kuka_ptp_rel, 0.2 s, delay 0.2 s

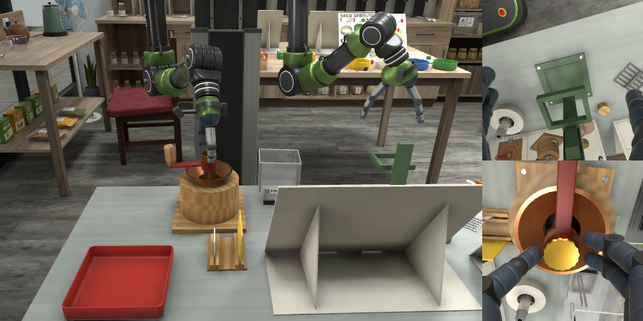R joints -27 -3 120 -12 -79 -164, 458 -57 921, 0 0 -100, -99 -15 0, 42, tips 0 -30 145, 12 29 147, -12 29 147. L joints 32 -3 133 -23 -96 -152, 365 448 990, 0 0 -100, 36 93 0, 126, tips 0 75 145, 12 -74 147, -12 -74 147. Torso joints 656. Base. Camera 1419 -37 1356, -90 6 -43, 6 100 1

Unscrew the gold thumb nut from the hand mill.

R: PTP_REL {A1 -2.84, A2 2.68, A3 -2.89, A4 -11.71, A5 -9.29, A6 18.90}
R: GRIP(42.4)
